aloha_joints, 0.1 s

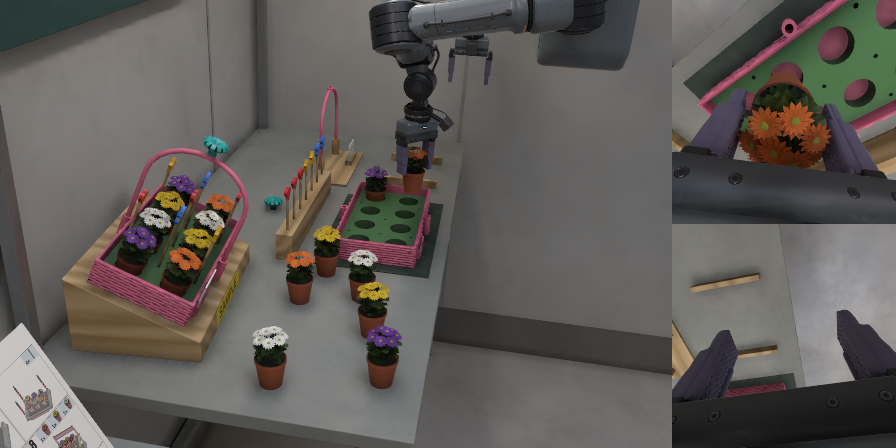R joints 89 104 -101 133 -81 -8 29, 240 -460 282, 0 0 -100, -100 -1 0, 93. L joints 81 10 -111 105 -70 -14 140, 338 13 171, 0 0 -100, 71 71 0, 68. Torso joints 628. Base. Camera 190 1732 834, 18 -88 -43, -98 -21 3
[1.413, 0.174, -1.941, 1.837, -1.229, -0.249, 2.437, 0.72, 1.554, 1.812, -1.765, 2.327, -1.415, -0.143, 0.498, 0.99, 0.628, 0.000, 0.000, 0.000]

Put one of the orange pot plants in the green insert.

[1.403, 0.029, -1.932, 1.684, -1.225, -0.205, 2.436, 0.66, 1.553, 1.813, -1.767, 2.327, -1.413, -0.143, 0.496, 0.99, 0.629, 0.000, 0.000, 0.000]
